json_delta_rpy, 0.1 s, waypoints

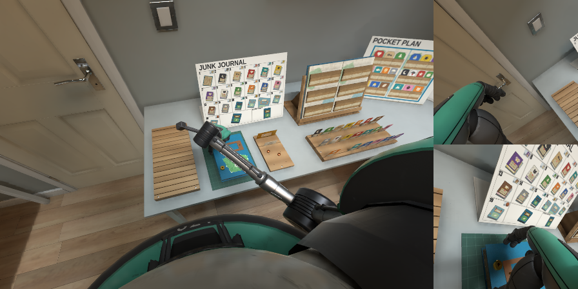R 447 -109 30, 0 0 -100, 80 -60 0, 82, tips 16 -1 124, 24 95 126, 6 99 125, -10 40 66, -21 39 60. L 407 274 507, 0 0 -100, -100 0 0, 96, tips 15 12 123, 21 -106 124, 4 -106 125, -13 -107 122, -28 -104 102. Base. Head -14 54. Camera 83 -18 579, 54 -14 -83, -25 -97 1

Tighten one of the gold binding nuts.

{"right": {"position": {"x": 0.1, "y": 0.7, "z": 1.7}, "rotation": {"roll": 0.0, "pitch": 0.0, "yaw": 27.0}, "grip": 0.64, "thumb": {"thumb_x": -1.0, "thumb_y": 12.0, "thumb_z": 0.0}, "index": {"index_x": 0.0, "index_y": -11.0, "index_z": 0.0}, "middle": {"middle_x": 0.0, "middle_y": -12.0, "middle_z": 0.0}, "ring": {"ring_x": 0.0, "ring_y": 0.0, "ring_z": 0.1}, "little": {"little_x": 0.4, "little_y": 0.5, "little_z": -0.8}}, "left": {"position": {"x": -0.2, "y": -0.6, "z": 0.2}, "rotation": {"roll": 0.1, "pitch": -0.1, "yaw": 0.0}}, "base": {"forward": 0.5, "left": -0.3, "turn_left": 0.0}, "head": {"pan": 0.0, "tilt": -0.2}}
